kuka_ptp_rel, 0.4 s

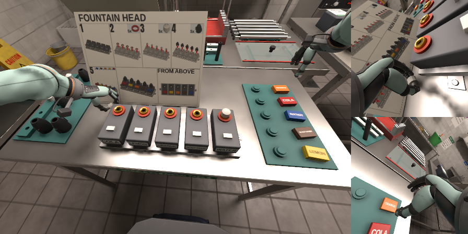R joints 100 78 -75 83 96 -77 70, 678 -370 116, 0 0 -100, 96 -26 0, 59, tips 13 3 105, 18 75 105, 4 75 105. L joints 91 97 -85 115 112 -36 -5, 535 290 27, 9 -1 -100, -69 72 -7, 27, tips 13 -18 105, 17 -57 105, 4 -59 106. Torso joints 129. Base. Head 5 37. Camera 228 8 403, 59 7 -81, 9 -100 -3

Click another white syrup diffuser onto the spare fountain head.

R: PTP_REL {A1 -0.02, A2 -0.11, A3 -0.01, A4 -0.17, A5 0.00, A6 0.03, A7 -0.09}
R: GRIP(59.3)
L: PTP_REL {A1 1.07, A2 5.20, A3 -0.87, A4 9.15, A5 -24.48, A6 -1.76, A7 36.08}
L: GRIP(11.9)
L: SET_thumb({thumb_x 0.9, thumb_y -1.8, thumb_z -1.1})
L: SET_index({index_x 0.1, index_y 1.3, index_z -0.3})
L: SET_middle({middle_x -0.2, middle_y 0.8, middle_z -1.1})
